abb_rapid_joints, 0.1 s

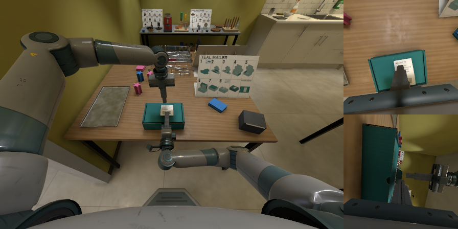R joints 36 14 -89 117 -55 -96 -11, 557 27 889, 100 1 0, 0 0 100, 0. L joints 99 19 -106 89 100 -74 68, 640 42 922, 0 -5 -100, 0 -100 5, 0. Torso joints 680. Base. Head 0 50. Camera 133 0 1401, 64 0 -77, 0 -100 0
T_ROB_R: MoveAbsJ [36.0,14.1,-89.3,117.2,-54.6,-96.3,-10.8], vmax, fine, tool0;
T_ROB_R: g_MoveTo 0.3;
T_ROB_L: MoveAbsJ [99.3,18.9,-106.3,89.3,99.9,-74.1,67.9], vmax, fine, tool0;
T_ROB_L: g_MoveTo 0.0;
Set_torso [680.1];
Set_base [0.0,0.0,0.0];
Set_head [-0.1,50.0];

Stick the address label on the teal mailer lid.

T_ROB_R: MoveAbsJ [35.6,14.1,-88.8,117.4,-53.2,-96.3,-11.1], vmax, fine, tool0;
T_ROB_R: g_MoveTo 0.0;
T_ROB_L: MoveAbsJ [98.9,17.4,-107.0,88.2,99.4,-74.6,68.8], vmax, fine, tool0;
